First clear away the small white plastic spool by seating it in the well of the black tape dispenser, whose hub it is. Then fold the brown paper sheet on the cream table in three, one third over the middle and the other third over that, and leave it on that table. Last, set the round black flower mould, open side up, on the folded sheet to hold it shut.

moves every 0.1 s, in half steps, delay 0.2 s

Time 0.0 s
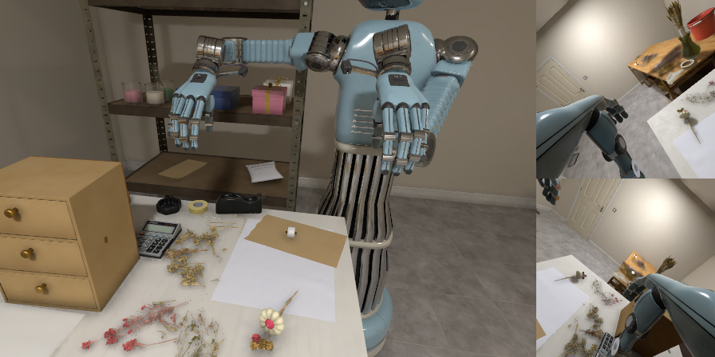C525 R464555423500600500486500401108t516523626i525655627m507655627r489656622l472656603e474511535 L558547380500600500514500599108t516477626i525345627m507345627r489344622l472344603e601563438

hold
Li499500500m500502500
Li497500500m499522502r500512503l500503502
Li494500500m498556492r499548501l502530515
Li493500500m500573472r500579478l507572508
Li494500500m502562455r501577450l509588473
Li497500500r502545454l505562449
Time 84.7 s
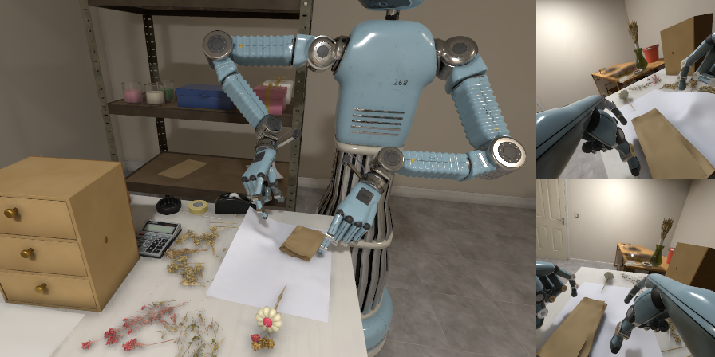C525 R502597424535592482454500411047t516540627i516638628m507569581r490563572l479561563e466501501 L549607395469594515548502588047t516461627i516362628m507431581r491438572l479439562e658562427

R402496534510502518500 L566460441496508495500e560430473
R402498534508502516500 L567462443494508496500e559430480
R402498536508502516500 L569462442494508496500
R402496536510502518500 L567462443496508495500
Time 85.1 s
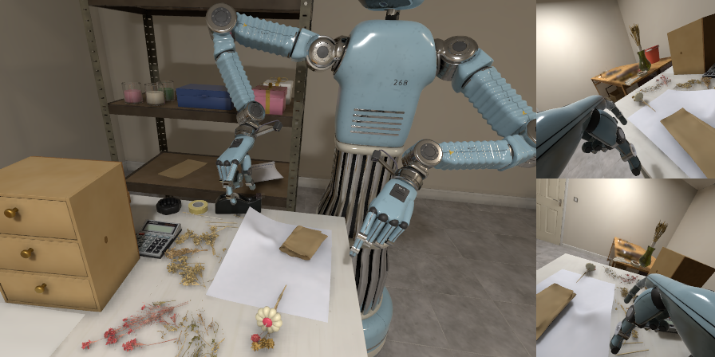C525 R483596431523597488454500411047t516539627i516638628m507569581r490563572l479561563e469488504 L562600384473595514553503585047t516461627i516362628m507431581r491438572l479439562e671547420

R402496536510502518500 L545472459497504497500
R402498534508502518500
R402502534508502518500
R404506535510502518500
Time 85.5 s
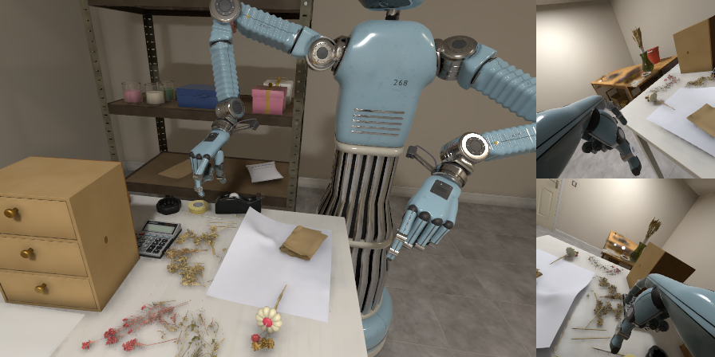C525 R461595439511599495453500412047t516539627i516638628m507569581r490563572l479561563e471482505 L574593374476596512557504582047t516461627i516362628m507431581r491438572l479439562e678537419

R411514535507502514500
R418526533
R424538531
R428544531 L500500500
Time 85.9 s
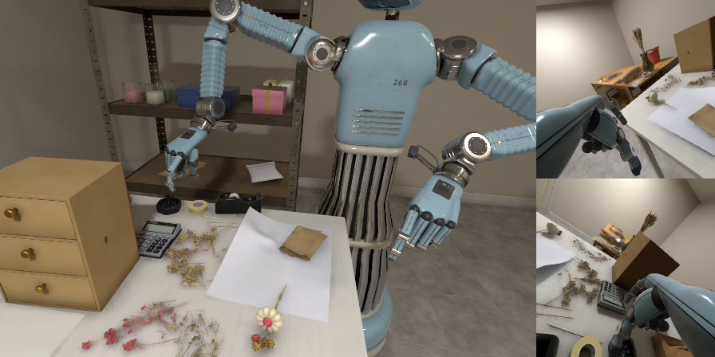C525 R440597447500600500452500412047t516539627i516638628m507569581r490563572l479561563e470485506 L574593374476596512556504582047t516461627i516362628m507431581r491438572l479439562e678537419

R455532522
R484512508
hold
hold
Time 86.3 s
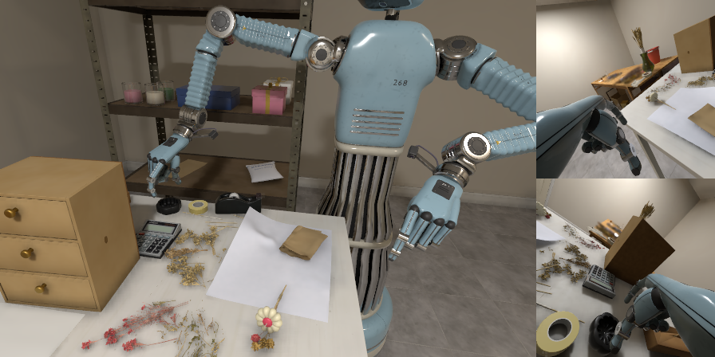C525 R428605452500600500452500412047t516539627i516638628m507569581r490563572l479561563e468493506 L573593374477597512556504583047t516461627i516362628m507431581r491438572l479439562e678537419

hold
Rt500499500i501502500m500500503
Rt500494501i503507500m499506515
Rt500493501i506513500m498537541
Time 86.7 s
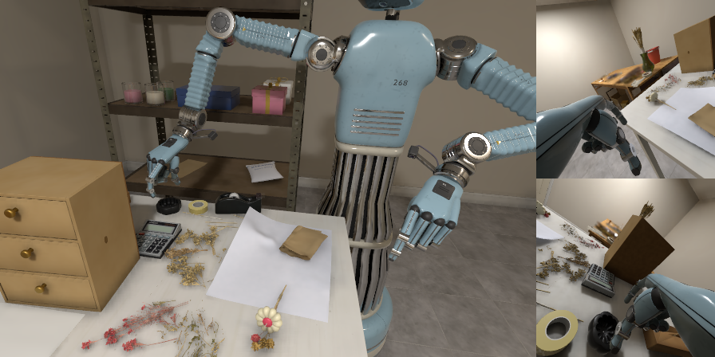C525 R428605452500600500452500412048t516539627i517638628m507569582r490563572l479561563e468493506 L573593374477597512556504583047t516461627i516362628m507431581r491438572l479439562e678537419

Rt500489500i507514500m499561543
Rt500486498i506510500m501571530
Rm502553507
Rm501531498
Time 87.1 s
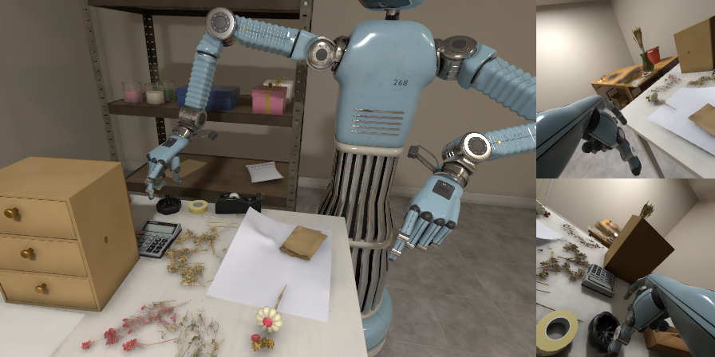C525 R428605452500600500452500412085t516531628i523652628m505613627r490563572l479561563e468493506 L573593374477597512556504583047t516461627i516362628m507431581r491438572l479439562e678537419

hold
hold
hold
Rt500501500
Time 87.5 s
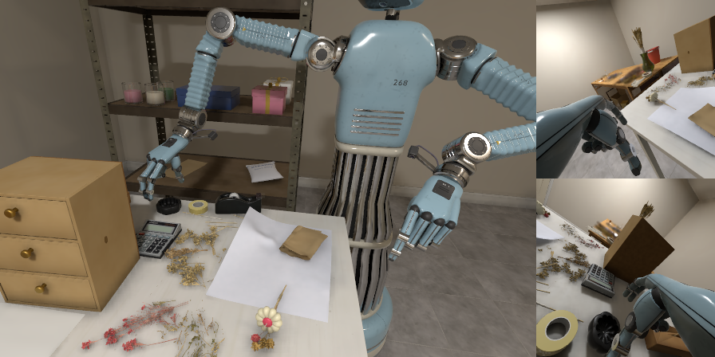C525 R428605452500600500452500412108t516522627i525655628m507655628r490563572l479561563e468493506 L573593374477597512556504583047t516461627i516362628m507431581r491438572l479439562e678537419

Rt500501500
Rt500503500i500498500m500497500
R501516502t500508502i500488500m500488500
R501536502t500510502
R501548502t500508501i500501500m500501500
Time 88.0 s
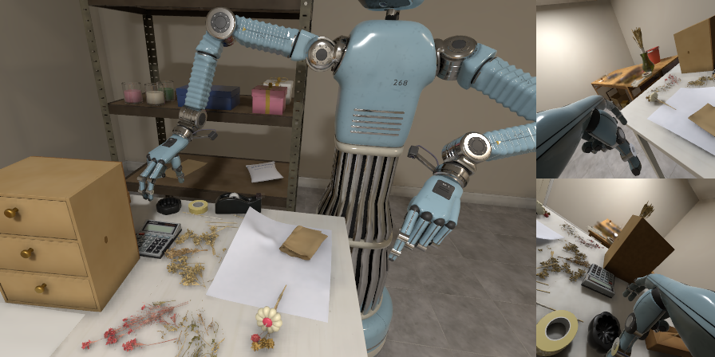C525 R428606452500600500452500412108t516525627i525651628m506652627r490563572l479561563e467494506 L574593374476597512556504583047t516461627i516362628m507431581r491438572l479439562e678537419

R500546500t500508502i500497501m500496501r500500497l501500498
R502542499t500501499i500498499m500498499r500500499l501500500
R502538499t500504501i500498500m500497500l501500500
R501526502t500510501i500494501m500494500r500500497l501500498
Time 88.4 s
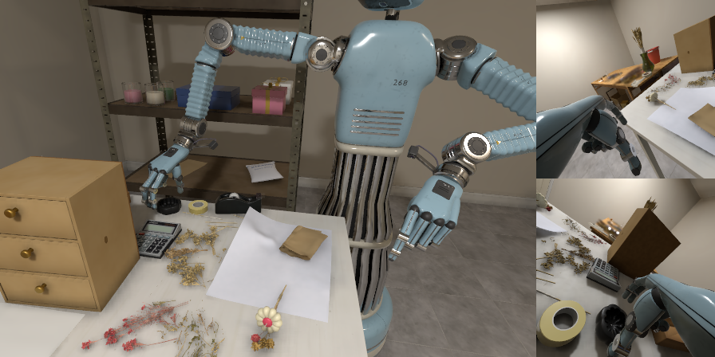C525 R428615452500600500452500412096t516534629i525646628m506646628r490563571l479561562e466504505 L573593374477597512556504583047t516461627i516362628m507431581r491438572l479439562e678537419

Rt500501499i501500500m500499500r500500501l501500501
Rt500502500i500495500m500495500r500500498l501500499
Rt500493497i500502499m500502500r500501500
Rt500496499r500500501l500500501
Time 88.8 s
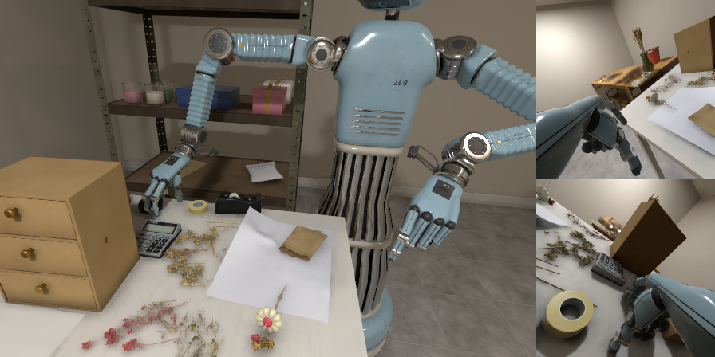C525 R428620452500600500452500412088t516537629i526642628m506641628r491563571l480561562e466507505 L573593374477597512556504583047t516461627i516362628m507431581r491438572l479439562e678537419

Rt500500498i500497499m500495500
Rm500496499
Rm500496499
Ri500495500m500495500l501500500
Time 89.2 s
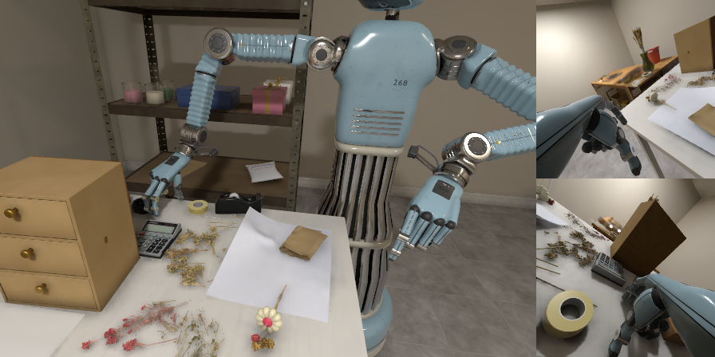C525 R428620452500600500452500412088t516535628i525640627m506639628r491563572l479560562e466507505 L573593374477597512556504583047t516461627i516362628m507431581r491438572l479439562e678537419

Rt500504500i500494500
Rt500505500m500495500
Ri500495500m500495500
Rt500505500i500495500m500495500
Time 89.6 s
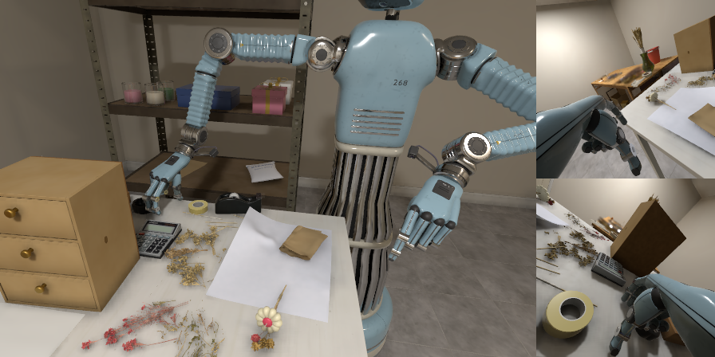C525 R428620452500600500452500412078t516539627i525634627m506634627r491563572l479560563e466507505 L573593374477597512556504583047t516461627i516362628m507431581r491438572l479439562e678537419

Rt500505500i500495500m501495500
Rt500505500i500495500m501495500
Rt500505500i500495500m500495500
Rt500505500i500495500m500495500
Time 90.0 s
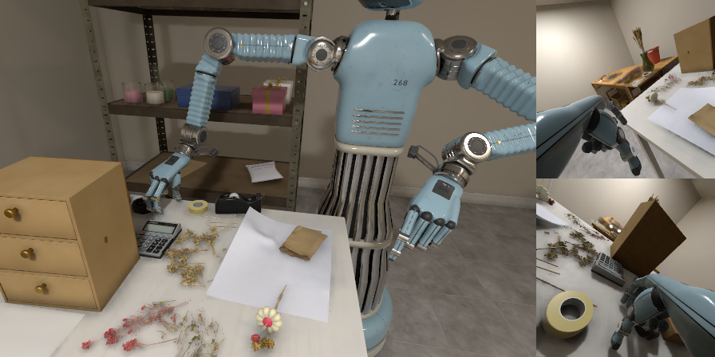C525 R428620452500600500452500412065t516547628i525628627m507628627r491563572l479560563e466507505 L573593374477597512556504583047t516461627i516362628m507431581r491438572l479439562e678537419

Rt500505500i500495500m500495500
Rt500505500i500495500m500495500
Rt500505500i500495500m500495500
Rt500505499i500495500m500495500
